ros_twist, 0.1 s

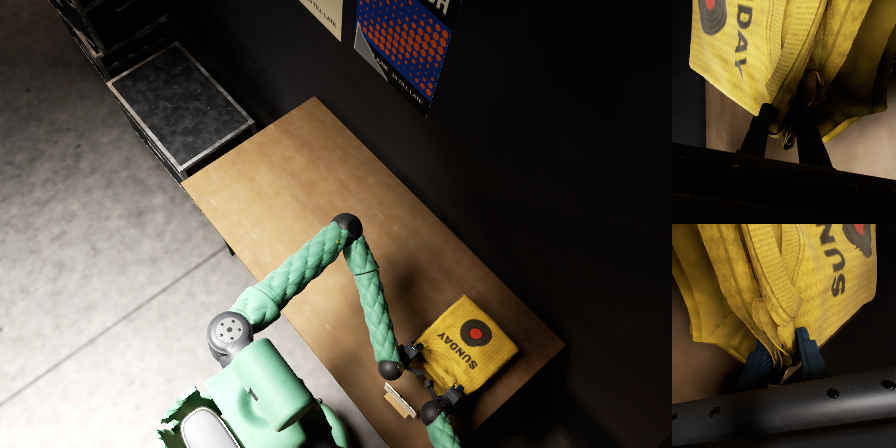R 611 -285 87, 72 3 -70, 69 3 72, 28. L 603 -80 87, 72 3 -69, -69 -3 -72, 28. Base. Camera 94 -321 2184, 26 36 -90, 78 -62 -3

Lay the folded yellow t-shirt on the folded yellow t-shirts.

right_twist: {linear: {x: -0.044, y: -0.022, z: 0.047}, angular: {x: 0.00, y: 0.00, z: 0.00}}
right_gripper: {position: 0.028}
left_twist: {linear: {x: -0.045, y: 0.023, z: 0.042}, angular: {x: 0.00, y: 0.00, z: 0.00}}
left_gripper: {position: 0.028}
cmd_vel: {linear: {x: 0.000, y: 0.000}, angular: {z: 0.00}}
